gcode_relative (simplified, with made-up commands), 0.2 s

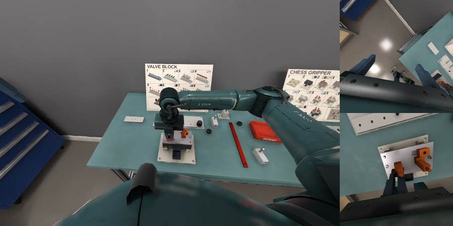R 395 -63 960, 0 0 -100, -24 -97 0, 8. L 403 400 1210, 24 8 -97, 34 -94 0, 110. Base. Head -10 45. Camera 109 -14 1396, 70 -12 -71, -17 -98 0

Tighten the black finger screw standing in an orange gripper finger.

T1 G91 G1 X1.3 Y1.5 Z-0.2 A0.0 B0.0 C-24.3 S0.0
